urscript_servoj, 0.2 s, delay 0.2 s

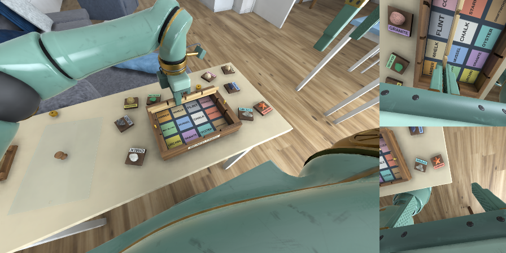R joints 40 129 -14 114 164 -110 46, 335 -463 1084, 0 0 -100, 0 -100 0, 110. L joints 106 -7 -88 79 -126 113 138, 468 -107 904, 1 1 -100, -100 0 -1, 4. Torso joints 212. Base. Camera 184 -30 1228, 46 -20 -86, -40 -92 0
servoj([0.7066, 2.2503, -0.2465, 1.9913, 2.8603, -1.9227, 0.7991]) # right
rq_move(0) # right
servoj([1.8488, -0.1147, -1.5331, 1.3706, -2.2045, 1.9803, 2.4015]) # left
rq_move(245) # left
set_torso([0.212])
set_base([0.000, 0.000, 0.0000])

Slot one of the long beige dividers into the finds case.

servoj([0.7069, 2.2491, -0.2482, 1.9899, 2.8590, -1.9233, 0.7980]) # right
servoj([1.8486, -0.1163, -1.5329, 1.3681, -2.2044, 1.9799, 2.4011]) # left
rq_move(255) # left
set_base([-0.001, -0.010, -0.0070])
